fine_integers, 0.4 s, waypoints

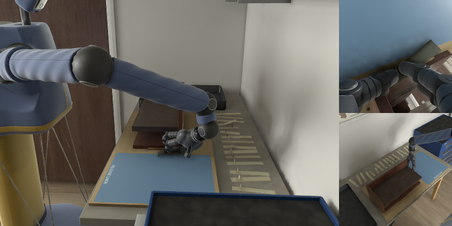R 750 -228 34, -51 60 -62, -83 -16 53, 14, tips 0 -7 176, 15 14 178, -15 46 178. Base. Camera 815 -1462 649, -6 94 -34, 100 7 0
75031,-22797,3375,-19243,20059,13502,1449,0,-682,17567,1517,1433,17813,-1517,4601,17832,0,0,0

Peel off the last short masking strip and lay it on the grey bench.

74884,-22564,3343,-20237,19204,13838,1572,0,-819,17634,1517,1378,17813,-1517,4601,17836,-1,0,1
